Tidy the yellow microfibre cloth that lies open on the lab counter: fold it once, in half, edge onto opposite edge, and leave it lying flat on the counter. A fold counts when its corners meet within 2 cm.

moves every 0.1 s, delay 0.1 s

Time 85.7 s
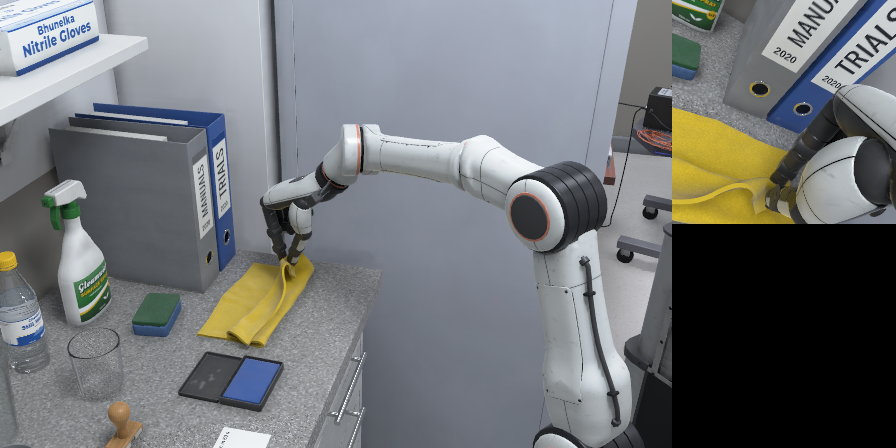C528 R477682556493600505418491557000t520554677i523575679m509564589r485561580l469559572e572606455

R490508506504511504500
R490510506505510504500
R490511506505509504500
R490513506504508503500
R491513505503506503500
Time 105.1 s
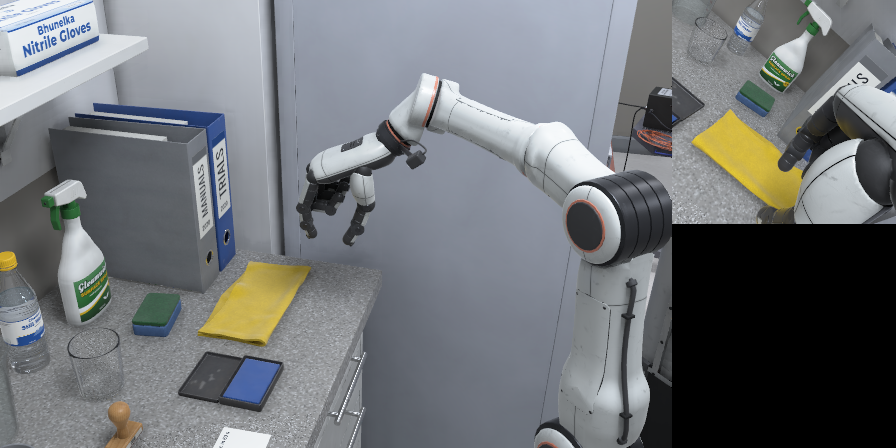C528 R499657533486599502402486512027t521533677i521599678m509562605r486557594l469555585e585601439

done
